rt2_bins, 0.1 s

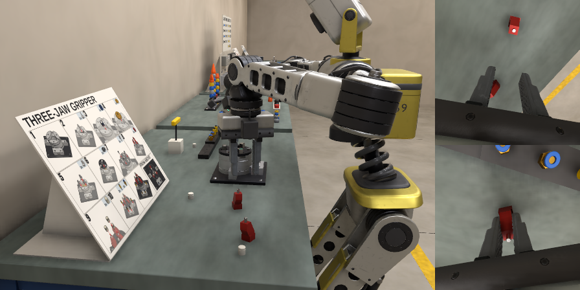R 378 -333 889, 0 -1 -100, 48 -88 0, 15. L 296 300 980, 0 0 -100, -95 -30 0, 36. Base. Camera 242 1135 1257, 13 -96 -26, -99 -13 0

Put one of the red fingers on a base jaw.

0 127 132 138 128 128 133 255 128 128 128 128 128 128 172 128 128 128
